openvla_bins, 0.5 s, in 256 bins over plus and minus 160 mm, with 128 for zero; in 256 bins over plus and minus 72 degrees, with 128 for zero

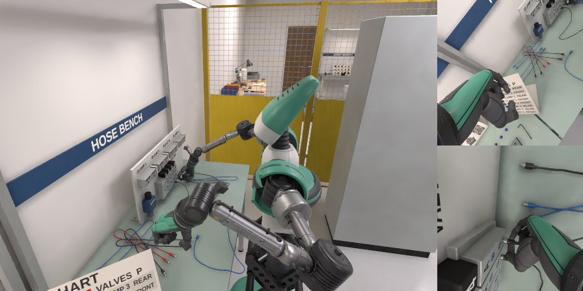R -261 216 1589, -71 64 -31, 16 57 80, 0, tips 15 39 106, 18 60 108, 6 46 62, -10 43 56, -22 42 51. L -112 265 660, 0 92 40, 81 24 -54, 10, tips 17 -29 107, 18 -65 108, 6 -44 74, -10 -40 66, -21 -39 60. Base. Camera 886, -1 -92 -40

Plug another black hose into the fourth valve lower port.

123 127 128 128 128 128 0 128 128 128 128 128 128 128 128 128 128 128 128 128 128 128 128 128 128 128 128 128 26 128 128 128 128 128 128 128 128 128 128 128 128 128 128 128 128 128 128
